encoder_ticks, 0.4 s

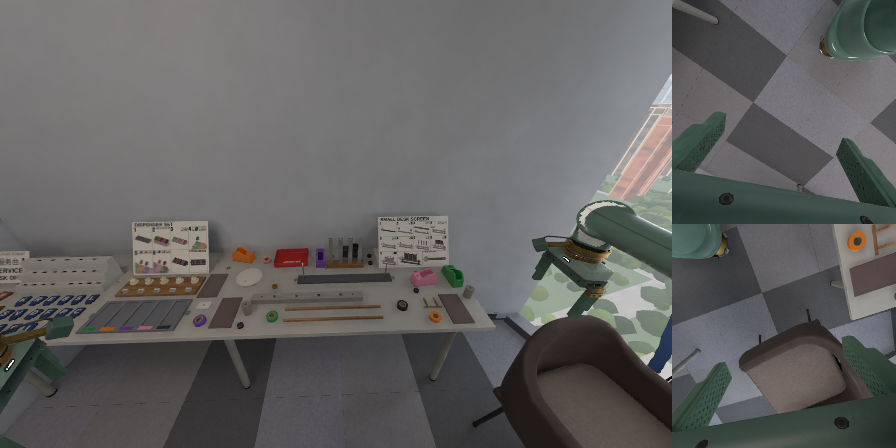R joints 59 74 -57 61 116 -108 -56, 391 -638 463, -1 0 -100, 97 -25 -1, 110. L joints 57 82 -63 112 116 -103 -13, 349 433 461, 0 0 -100, -96 -27 0, 110. Torso joints 622. Base. Head -11 31. Camera 100 -16 904, 85 -16 -51, -19 -98 0
2724,2892,1400,2743,3371,815,1410,110,2693,2982,1326,3324,3366,872,1902,110,622,0,0,2048,1926,2397

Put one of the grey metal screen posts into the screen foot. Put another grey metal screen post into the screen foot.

2725,2889,1400,2739,3370,813,1410,110,2693,2980,1325,3321,3366,870,1901,110,622,36,-7,2040,1926,2397
